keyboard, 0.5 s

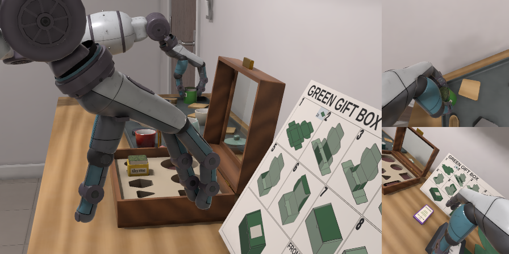R -53 259 635, 0 100 0, 91 0 42, 119, tips 21 -14 152, 30 130 154, 6 130 155. L 3 376 1910, 0 100 0, -91 0 -42, 38, tips 21 -28 153, 30 -87 155, 5 -85 154. Base. Camera 423, 0 26 97, 100 -1 0

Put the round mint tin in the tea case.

L> a1 r67 s6 x15
